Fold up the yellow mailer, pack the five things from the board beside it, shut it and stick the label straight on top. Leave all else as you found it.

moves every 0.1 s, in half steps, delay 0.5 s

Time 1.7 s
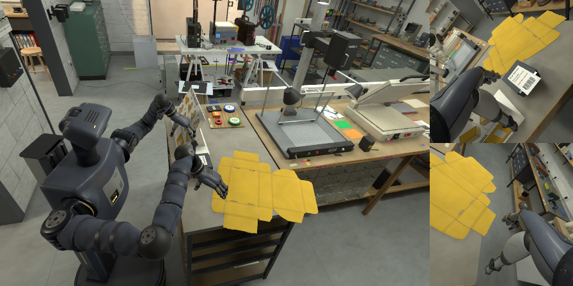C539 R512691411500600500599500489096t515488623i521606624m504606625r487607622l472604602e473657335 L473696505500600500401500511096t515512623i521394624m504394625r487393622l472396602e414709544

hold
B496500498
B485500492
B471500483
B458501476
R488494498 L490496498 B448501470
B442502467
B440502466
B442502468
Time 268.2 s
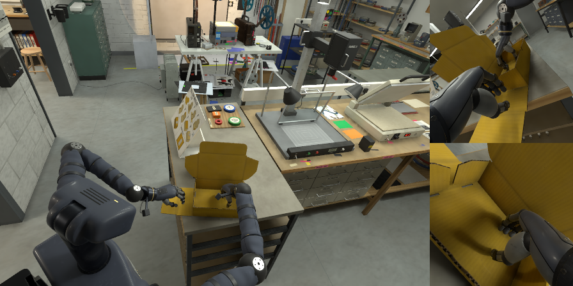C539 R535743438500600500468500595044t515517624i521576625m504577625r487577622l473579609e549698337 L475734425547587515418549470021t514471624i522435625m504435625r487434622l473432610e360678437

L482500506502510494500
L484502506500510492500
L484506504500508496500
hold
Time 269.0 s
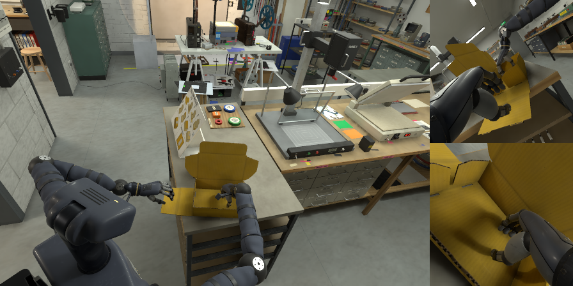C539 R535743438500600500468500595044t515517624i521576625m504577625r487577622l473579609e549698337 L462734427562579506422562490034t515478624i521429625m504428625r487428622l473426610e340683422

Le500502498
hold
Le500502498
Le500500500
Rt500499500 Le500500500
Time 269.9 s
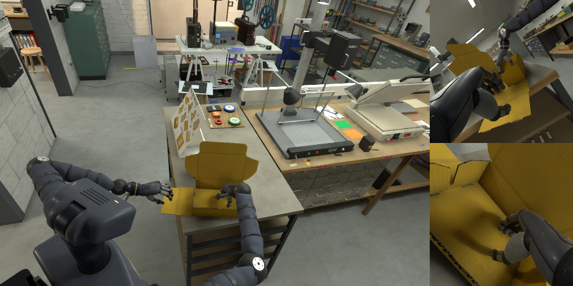C539 R535743438500600500468500595044t515517624i521576625m504577625r487577622l473579609e549698337 L462734427562579506422562490034t515478624i521429625m504428625r487428622l473426610e339683422

Le500500500
Ri499500500 Le500500500
Le500500500
Le500500500
Le500500500
Rm500499500 Le500500500
Rt501500501i500501500 Le500500500
Le500500500
Le500500500
Rm500501500 Le500500500
Rt501499500i501500500 L502500500500502498500t500503500i500498500m500498500r500498500l500498500e500500500
L496500500500506494500e496500496
L484504506502508494500t500502500e488494488
Rt501499500 L476508509502508494500
L472510511502508492500t500503500i500497500m500497500r500497500l500497500
Re502512496 L466514513502512486500e494480494
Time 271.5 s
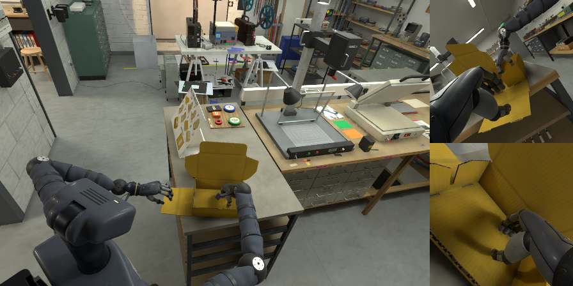C539 R535743438500600500468500595044t515518625i521577625m504576625r487577622l473579609e549698337 L462734427562578505422562490034t515478624i521428625m504428625r487428622l473426610e339683422

Re506522498 L460522519500514480500t500505500i500495500m500495500r500495500l500495500e490500490
Re508524498 L451530527497516474500e490512490
Re508520498 L451530529493520474500t500504500i500496500m500496500r500496500l500496500e502518502
Ri499499500e508518498 L453536531491524470500t500503500i500497500m500497500r500497500l500497500e541504539
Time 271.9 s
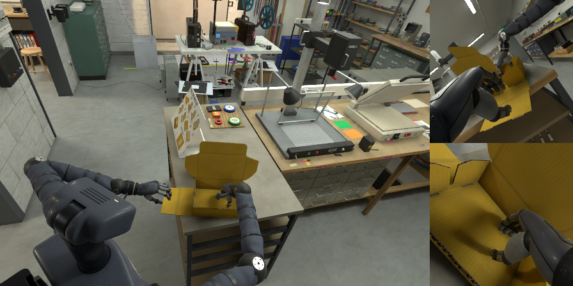C539 R535743438500600500468500595044t515517624i521577625m504576625r487577622l473579609e548696337 L458734428566575505425566494038t515480624i521427625m504426625r487426622l473424610e338679421

Rt500498501e508518498 L453536533489524472500t501504500i500496500m500496500r500496500l500496500e555512549
Re508518498 L461536531489524476500e561520551
Re508518498 L467544525487522474500e571534550
Re508518498 L482546520487520476500t500501500e577546548
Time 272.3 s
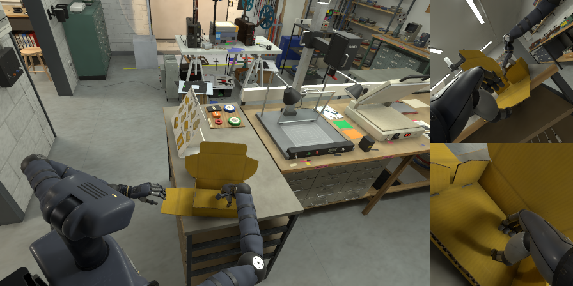C539 R535743438500600500469500595044t515517624i521577625m504577625r487577622l473579609e548696337 L452738431575565511435576496048t515485624i521421625m504421625r487421622l473419610e338679421

Re508520498 L498544518488518480500e579552540
Ri501501500e508520498 L510544512490514480500e581558532
Re508520496 L518542510490512480500e579560522
Re508520496 L526534507492510484500e566552514
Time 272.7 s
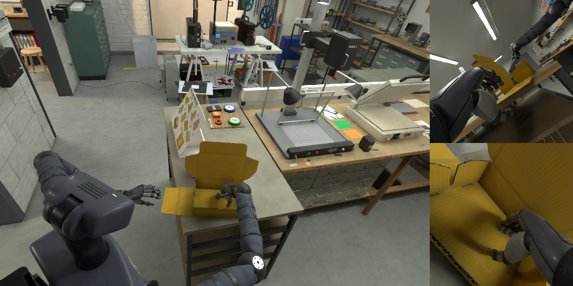C539 R535743438500600500468500595044t515518625i520576625m504577625r487577622l473579609e548696337 L444748435590543509456590502057t515489624i521417625m504417625r487416622l473414610e351682432

Re508520496 L530524507494508488500e552540509
Rt500498500e508520496 L526516507494506492500e536528505
Re508520496 L520510506494506494500e522518503
Re508520496 L512506504e510510502
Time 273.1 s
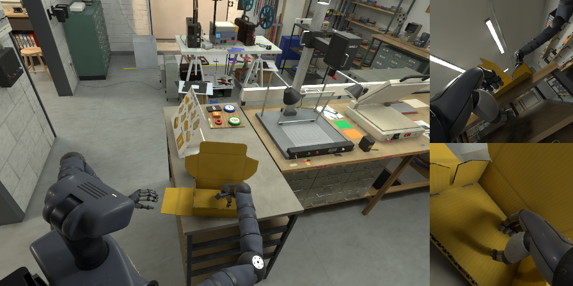C539 R535743438500600500468500595044t515517625i521576625m504577625r487577622l473579609e548696337 L444755436595530504470595502057t515489624i521417625m504417625r487416622l473414610e369693439

Ri499500500e508520496 Le500504502
Re508520496 Le496502500
Re508520496 Le496502500
Re508520496 Le498502500
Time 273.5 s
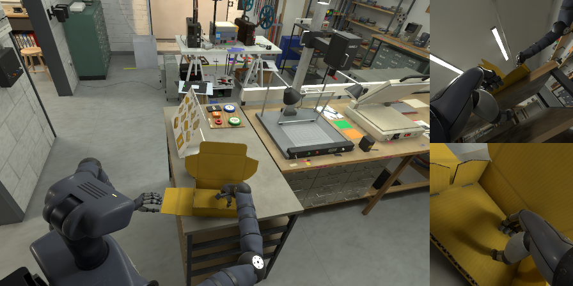C539 R535743438500600500469500595044t515517625i521576625m504577625r487577622l473579609e548696337 L450759436598521503479598502057t515489624i521417625m504417625r487416622l473414610e379699440

Re508520498 Le498502500
Re508520498 Le498502500
Ri500500501e508520498 Le500502500
Re508520498 Le500502500
Re508520498 L504502506e498502502
Ri501501500 L510502506e490506502
Rt501499500 L516502506e496506504
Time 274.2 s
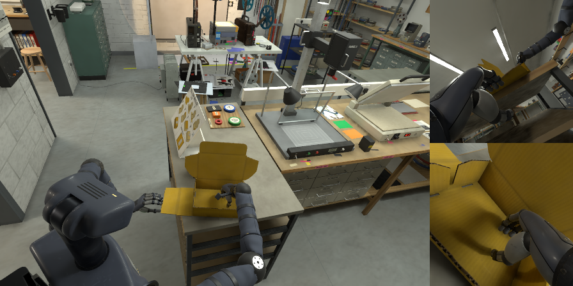C539 R535743438500600500468500595044t515517624i521576625m504577625r487577622l473579609e548696337 L450760436598521503479598502057t515489624i521417625m504417625r487416622l473414610e379700440

Re504504498 L522500507e506502504
L528498505
Rt500499500e500502498 L528492503
L522484503
L516474504
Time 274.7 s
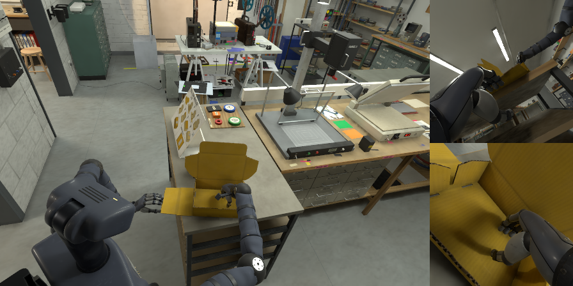C539 R535743438500600500468500595044t515517624i521576626m504577625r487577622l473579609e548699337 L452760436598520503479598502057t515489624i521417625m504417625r487416622l473414610e378701441

L510470502
Re498504498 L508464504e490468500
L508464502496502502500e476472501
Rt500500501 L508462504e470472499
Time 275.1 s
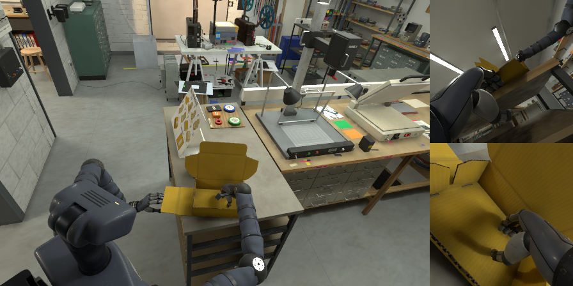C539 R535743438500600501469499595045t515516624i521576625m504577625r487577622l473579609e549698337 L458758436598520502480598501057t515489624i521417625m504417625r487416622l473414610e379700442

L510462504498504502500m501499500e474472499
Ri500501500 L514464504498504504500e478474499
L518466504498504504500m501498500e482474498
Rt499500500 L520468506498504504500e484476498
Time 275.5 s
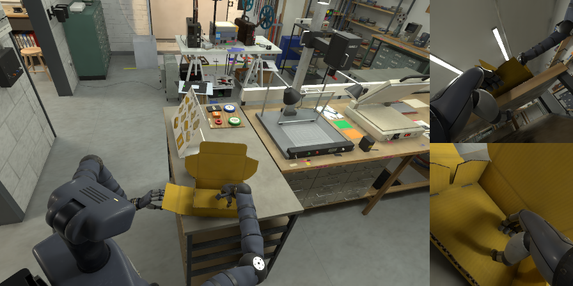C539 R535743438500600501469499595045t515517624i521576625m504577625r487577622l473579609e549697337 L460749436598521502479598500057t515489624i521417625m504417625r487416622l473414610e377694442

L522468505498504506500m500497501e484476498
L522468503496504508500e484476498
Re502514496 L522470503496504508500e490476498
L524470503498504508500m499498500e488480498
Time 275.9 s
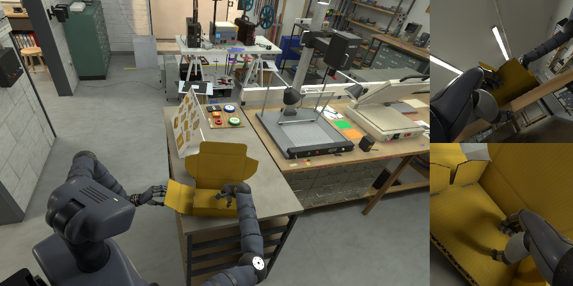C539 R535743438500600500468500595044t515517625i521576625m504577625r487577622l473579609e548697337 L462743436597523502477597501057t515490624i521417625m505418625r487416622l473414610e372688442

Re504514498 L526472505498504508500e492478498
Rt500499500 L530472505496504510500e494482498
L532476503496504512500m499499500e496482498
L530478503498504512500e498484500
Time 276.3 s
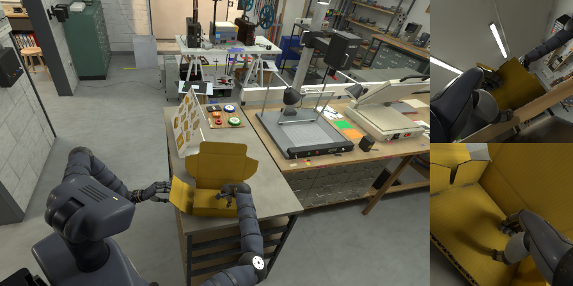C539 R535743438500600500469500595044t515517624i521577625m504577625r487577622l473579609e548697337 L467736436596528502472596500057t515490624i521417625m505416626r487416622l473414610e370682441

L526482501498504510500e498486498
L520488502498504508500e500490500
L516492502498502506500m500500499e502492498
Le500498500
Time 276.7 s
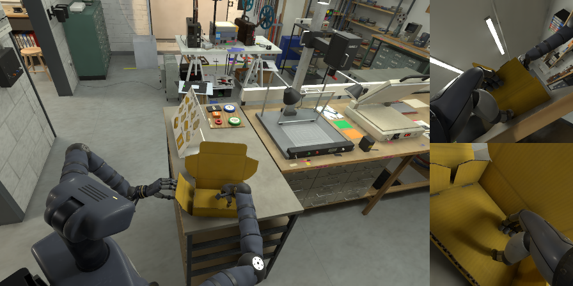C539 R535743438500600500468500595044t515517624i521576625m504577625r487577622l473579609e548697337 L473730437594535502465594500058t515490624i521417625m504416626r487416622l473414610e369677441

L504500504m501500500e498500498
Li500499500m501501500e498502500
Ri500500501 Le498502500
Rm500499500 Le498502500
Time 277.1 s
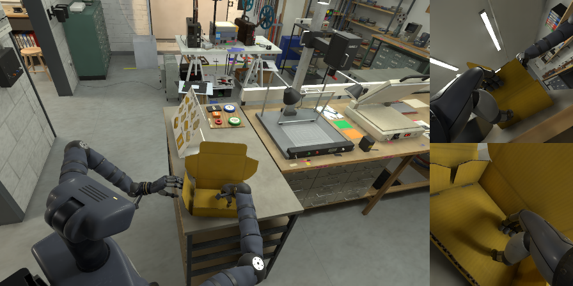C539 R535743438500600500468500595044t515517624i521576625m504577625r487577622l473579609e548698337 L477727436592540501460592500058t515490624i521417625m503416625r487416622l473414610e370674441

Li500498500e498502500
Le498502500
Ri500501499m500501500 Le500500500
Rm500501500 Le500500500
Le498500500
L506498502498502504500e500496498
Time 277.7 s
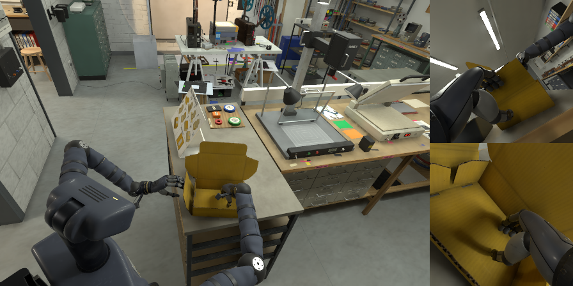C539 R535743438500600501468499595044t515517624i521576626m504576625r487577622l473579609e548698337 L477727437592540502460592500057t515490624i521418625m504417625r487416622l473414610e369674441

L512496502498502506500e496498496
Rt500500501 L516496502498502506500i500498501e484514496
Ri500500501 L520496502498504508500e478520491
L522492501498504510500e480522492
L526492501498504512500e476532491
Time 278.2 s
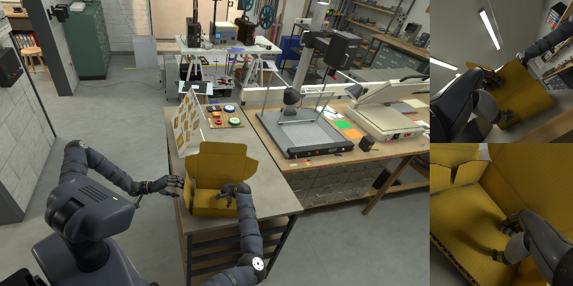C539 R535743438500600500468500595044t515517624i521577625m504577625r487577622l473579609e548698337 L477727437591541502459591500057t515490624i521417625m504417625r487416622l473414610e369674441

R502516498e504506496 L526492503498504512500e470548487
L526494503498504510500e470560485
Rt501500499e500502496 L524496505498504510500i500500499e476568485
Ri500500499e498500496 L524498503498504510500e482572484
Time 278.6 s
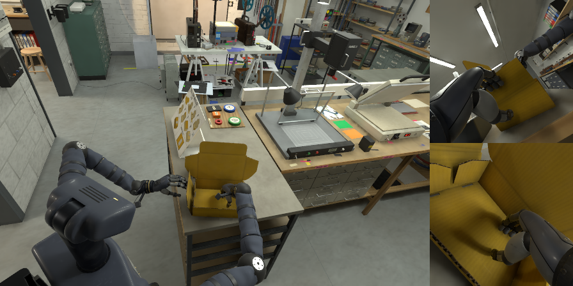C539 R535743438500600500468500595044t515518625i521577625m504577625r487577622l473579609e548698337 L481726436589545502455589500058t515490624i521416626m504417625r487416622l473414610e366677440

L524498503500504510500e496556488
Rt501500500e494502496 L524502503500504508500e502558492
Rm500499500e492498498 L526502503498502508500e508556492
Rt501504500i500498500e492496496 L524506503498502508500e511658446
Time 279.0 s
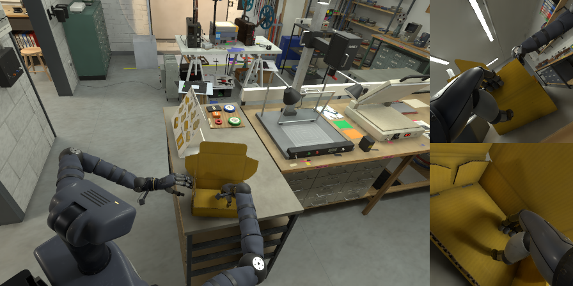C539 R535743438500600500468500595044t515517625i521576626m504577625r487577622l473579609e549699337 L486725436585553501447585499058t515490624i521415626m504417625r487416622l473414610e361689437

Rt501510499i500496500m500498500 L524508503500502508500e515618446
Rt501516498i500493500m500496500e492502496 L514522506500502506500
Rt501514498 L508530504500504504500
Rt500505500i500497500m500498500 L508524504
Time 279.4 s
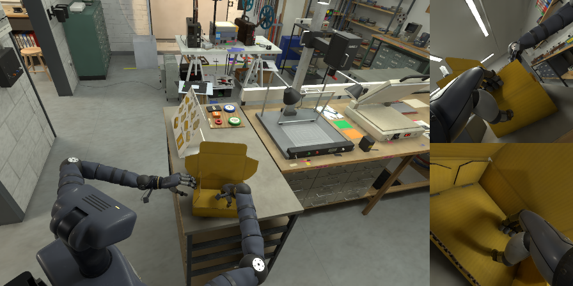C539 R535743438500600500468500595045t515517624i521576625m504577625r487577622l473579609e550699337 L490725436581559501441581500057t515490624i521417625m504417625r487416622l473414610e360701436

Rt499488502i500504501m500503501 Li500501500m500502501
Ri500506501m500505501 Lm499503501
Rt499486502i501506501
Rt500488501i501506500m500504500
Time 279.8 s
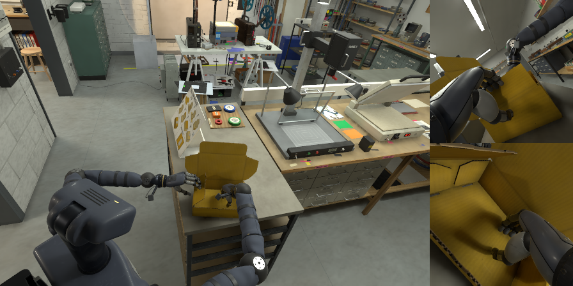C539 R535743438500600501468499595031t515527623i521573625m504574625r487577622l473579609e549698337 L494725436577563500437577500059t515490624i521416625m504415625r487416622l473414610e363714430

Rt500488501i501506500 L504504504m500503500
Rt500487501 L506504504500500504500
Rt500488501 L506506504
Rt500488501 L506508502498498506500m500503500
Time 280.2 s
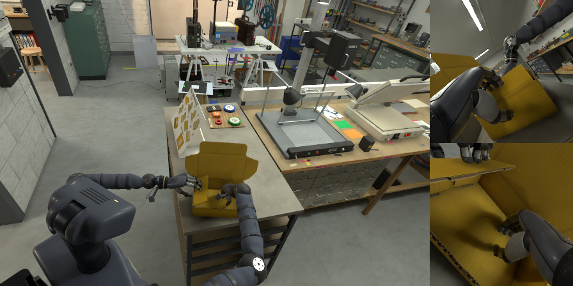C539 R535743438500600501468499595035t515525623i521573625m504575625r487577622l473579609e549698337 L495727436577564500436577500058t515490624i521417625m504415626r487416622l473414610e364714430

Rt500488501i499500501m500499501 L506510502498498508500
L506508502500500508500
Ri499499500m500498500 L506510502500500508500
Ri500498500 L506508502500500510500m500503499
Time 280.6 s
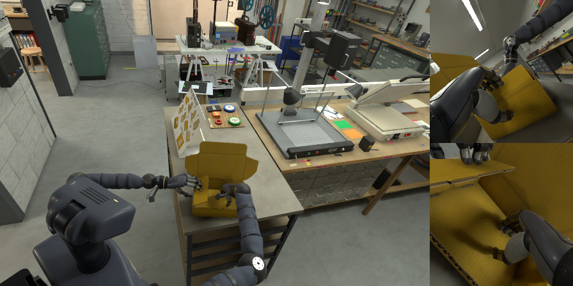C539 R535743438500600501468499595043t515520624i522579625m504578625r487577622l473579609e549698337 L495727436576565500435576501058t515490624i521417625m504416626r487416622l473414610e364713431

Rt500497500 L506506502498500510500
Rt500498500i500498500 L504506502498500508500
Rt500499500i500497500 L504508502500500508500
Rt500500501 L504508502500500510500
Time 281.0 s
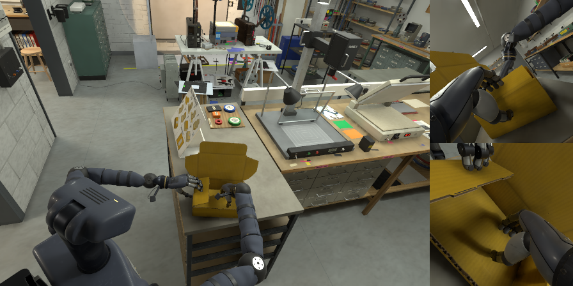C539 R535743438500600501468499595051t515512625i521579626m504578626r487577622l473579609e549698337 L496728436574568500432574500058t515490624i521417625m504416626r487416622l473414610e366704436

Rt500501500i500496499 L504506502500500510500
Rt500502500 L502506502500500508500
Rt500502500 L502506502500500508500
Rt500502500 L502506502498500510500m500503501
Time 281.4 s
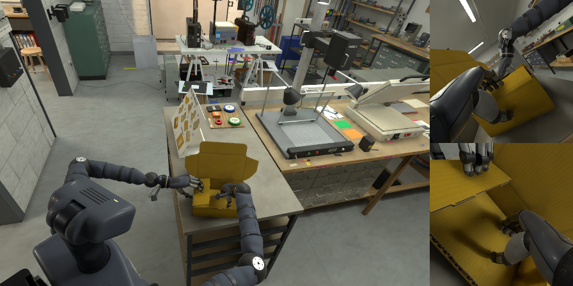C539 R535743438500600501468499595050t515512625i521579626m504576625r487577622l473579609e549698337 L496729436570572500428570499058t515490624i521417625m504416625r487416622l473414610e369695439

Rt500503500i500501500 L502506502498500510500
L502506504500500508500
Rt500504499 L502506504500500508500
L502506504500500508500
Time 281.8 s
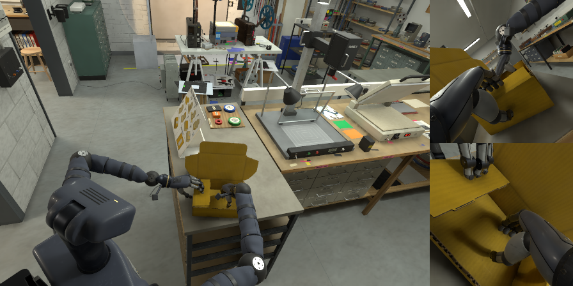C539 R535743438500600500468500595047t515514625i521575625m504576625r487577622l473579609e549698337 L496730436565576500424565500058t515490624i521417625m504416625r487416622l473414610e371687441

Rt500505500 L502506504500500508500
L502506504500500508500
Rt499506501i500501501 Lm499503499
Rt499506500
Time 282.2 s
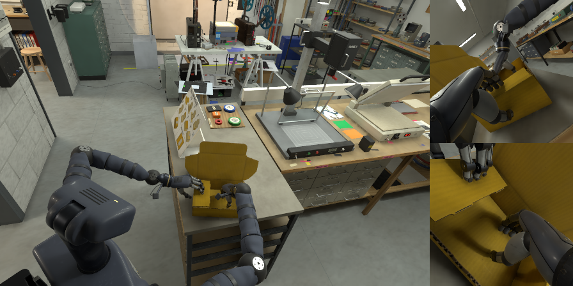C539 R535743438500600500468500595047t515514624i521576625m504577625r487577622l473579609e549698337 L496731436560580500420560500057t515490624i521417625m504417626r487416622l473414610e374681443

hold
Rt499506499
Lm500502500
Rt499507499
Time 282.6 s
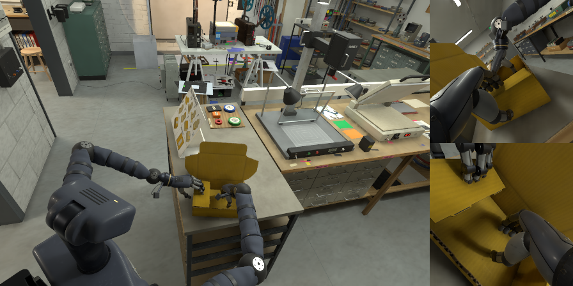C539 R535743438500600500468500595046t515515625i521576625m504577625r487577622l473579609e549698337 L496731437557582501418557500057t515490624i521417625m504417626r487416622l473414610e376676443

Ri500501500 Le498506500
Le494514500
Le494516498
Rt500504500 Le494516500
Lm500502500
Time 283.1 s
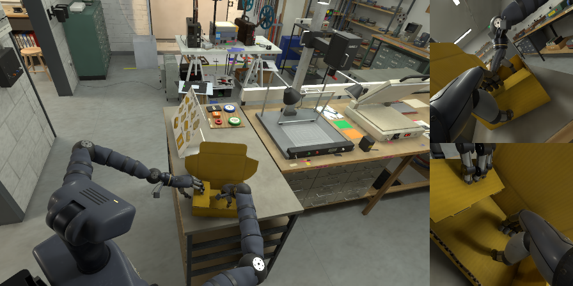C539 R535743438500600500468500595043t515518624i521576626m504576625r487577622l473579609e549698337 L496732437556583501417556500057t515490624i521417625m504417625r487416622l473414610e376676443

Ri500501500e500504498 Le496510498
Rt500503500 Le496514498
Le496514498
Le496512498
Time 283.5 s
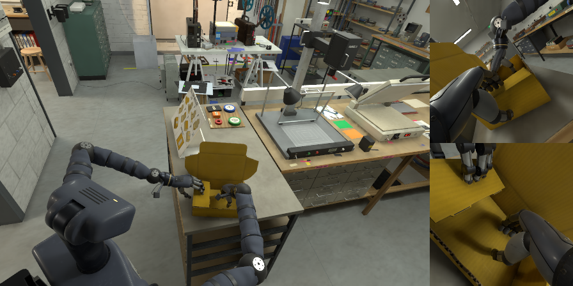C539 R535743438500600500468500595043t515519624i521576625m504576625r487577622l473579609e549698337 L496732437556583501417556500058t515490624i521417625m504417625r487416622l473414610e375679443

Le496512498
Rm500501500 Le496514498
Rt500502500
Le496514498
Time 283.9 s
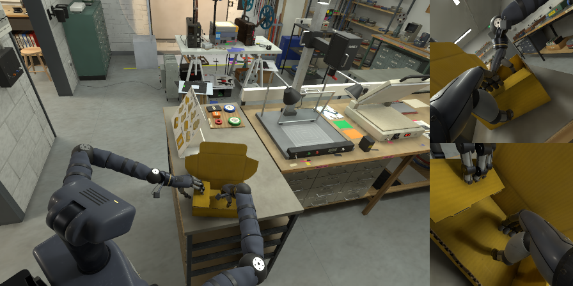C539 R535743438500600500468500595043t515518624i521576625m504576625r487577622l473579609e549698337 L496732437556583501417556500057t515490624i521417625m504417625r487416622l473414610e374681443

Rt501502500i500502500 Le496514498
Le496516498
Lm501502499e496520496
Rt501501500 Le496524496
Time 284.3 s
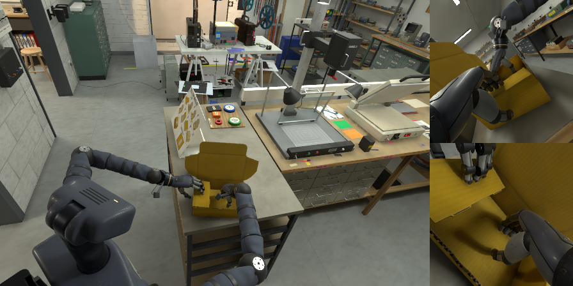C539 R535743438500600500468500595043t515518624i521576625m504576625r487577622l473579609e549697337 L496732437556583500417556500058t515490624i521417625m504417625r487416622l473414610e373684442

Lm501501500e496526494
Le494530494
Le494532492
Le496540490
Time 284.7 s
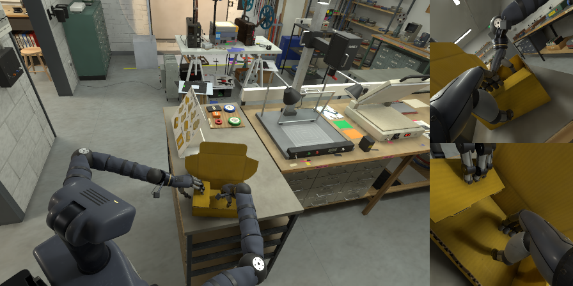C539 R535743438500600500468500595043t515518624i521577625m504577625r487577622l473579609e549697337 L496731437556583500417556500057t515490624i521417625m504417625r487416622l473414610e372688442

Rm500499500 L502504502500500502500m499502500e498530492
Rt500501500i500500501 L500506500498500504500
L502506500498500506500
L502506502500500510500
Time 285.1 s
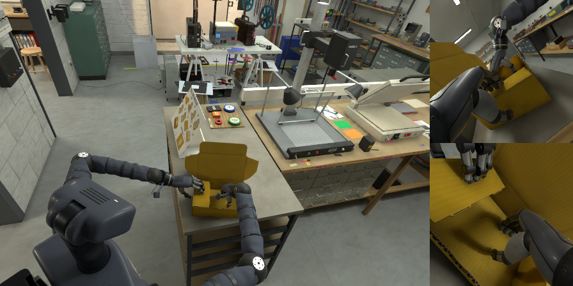C539 R535743438500600500468500595044t515518624i521577625m504577625r487577622l473579609e549697337 L496732437556583500417556500058t515490624i521417625m505417625r487416622l473414610e371694440

L502508502500500512500m500502500
L500508500500500512500
L500510500500500512500
Rt501501500 L500510500498500514500i500501501
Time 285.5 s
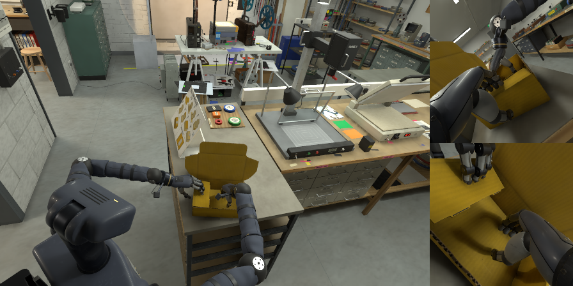C539 R535743438500600501468500595044t515517624i521576626m504576625r487577622l473579609e549697337 L496732437554584500416554499058t515490624i521416625m504416625r487416622l473414610e370697439

L502512500498500514500
L502512500500500514500
L502512500500500514500
L502512500498500514500
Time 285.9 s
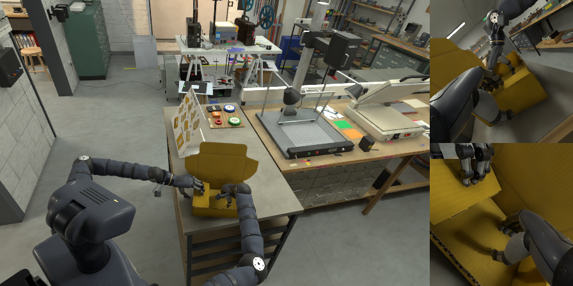C539 R535743438500600501468499595044t515517624i521576626m504576625r487577622l473579609e549697337 L496733436548588501412548500058t515490624i521416625m504416625r487416622l473414610e372696440

Ri500501499 L502512500498500514500
L502512502500500514500i500502499
L502514502500500514500
L502514502498500514500m501502500
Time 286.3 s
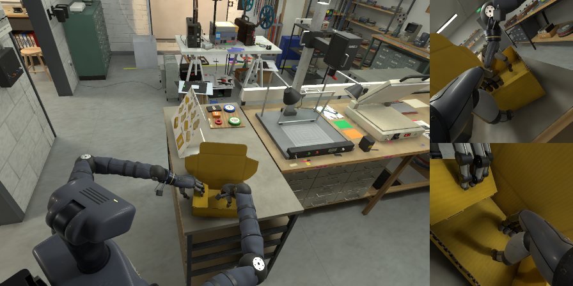C539 R535743438500600501468499595044t515517624i521576626m504576625r487577622l473579609e549697337 L495734436540592500408540500058t515490624i521416626m504417625r487416622l473414610e375695441

Ri500499501 L502512502498500514500m501502501
Rt501500501 L502512502500500516500
Rm500501501 L502514502500500516500
L502514502500500514500m500501500
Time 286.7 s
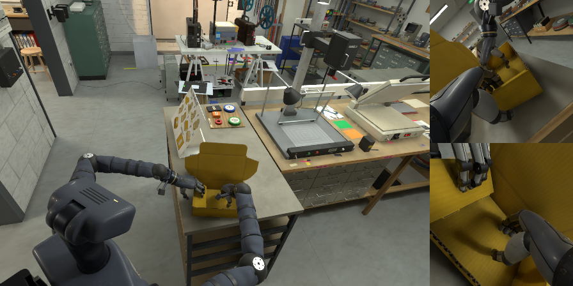C539 R535743438500600500468500595044t515518624i521577625m504576625r487577622l473579609e549697337 L495735436532595500405532500057t515490624i521417625m504417625r487416622l473414610e378694442

L502514500500500514500i501501501
L502514500500500514500
Rm500500499 L504514502500498512500
Ri500500499 L504514502500498512500i500501500
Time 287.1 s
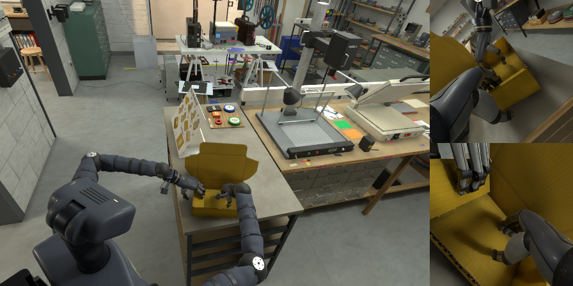C539 R535743438500600500468500595044t515517625i521576626m504576625r487577622l473579609e549697337 L495737436522598500402522500057t515490624i521417625m505417626r487416622l473414610e381693443

L502514502498500510500
L500512502498500508500
Rm500500501 L500508502500500506500
Rt500499500 L502504502i499501500
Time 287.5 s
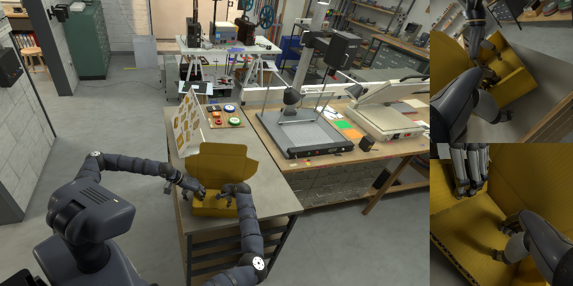C539 R535743438500600500468500595044t515518625i521576626m504576625r487577622l473579609e549697337 L495739436513599500401513500057t515490624i522417626m504417626r487416622l473414610e385692444

Ri500500501
Lm499501499
hold
Lt500491500i500500499r500508500l500507500
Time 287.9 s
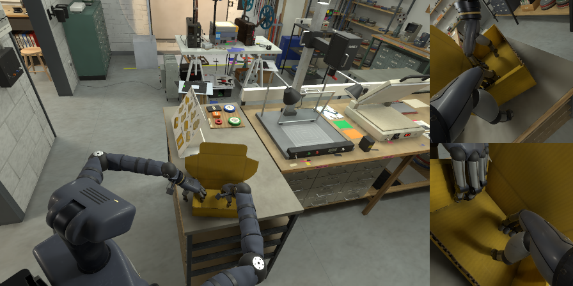C539 R535743438500600500468500595044t515518625i521576625m504576625r487577622l473579609e549697337 L495741436507600500400507500057t515490624i522417626m504417626r487416622l473414610e388692444

Lt500488500m500500501r500512500l500510500
Lt500488500r500505500l500509499
Rm500501500 Lt500497499i500505500m500503500r500502499l500501499
Lt501485496i500514499m500508498r500504499l499500500
Rt500500499i500501499 Lt503470490i500522497m501513497r501506499
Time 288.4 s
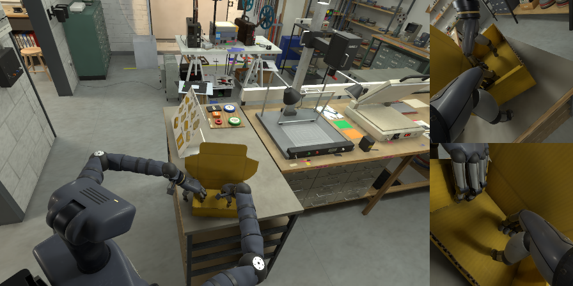C539 R535743438500600500468500595044t515517625i521576626m504576625r487577622l473579609e549697337 L495741436507600500400507500053t515485624i521417625m504417625r487419622l473419610e388692445

Lt504463484i499525495m501514497r501507499l500501500
Lt503474488r500506499
Lt503471486i499524494m500512498r500505499l500506500
Lt503473488i500523494l500507500
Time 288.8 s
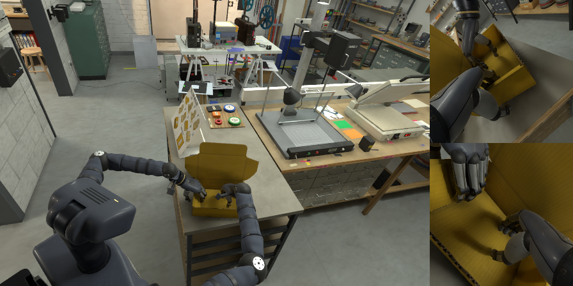C539 R535743438500600500468500595044t515517625i521576626m504576625r487577622l473579609e549697337 L495741436507600500400507500032t516470622i521424625m504422624r487423622l472423609e388692445

Rt500501501i500500501 Lt504471486m500511498r500505499l500505500
L500502500t504469484i499522493m500511498r500504500l500504500
L500502500t504469483i499520493r500503500l500505500
L500500500i499518494m500509498r500503500l500506500
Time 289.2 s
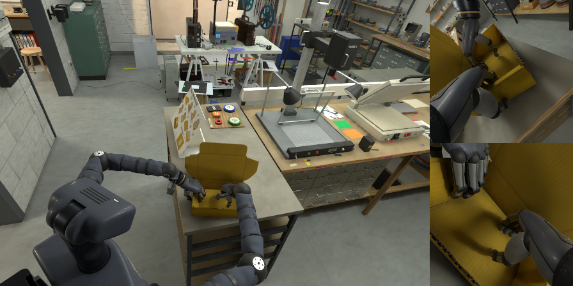C539 R535743438500600501468500595045t515517624i521577625m504576625r487577622l473579609e549697337 L495741436507600500400507500017t516462621i521431625m504430624r488429621l472427609e388692445

L498498500i500520493m500510497r500503500l500505500
L496498500t504473484i499521492m501511496r500503500
L494500500t504472484i499522492m501512496r500503499
Rt501501500 Lr500504499l501503499
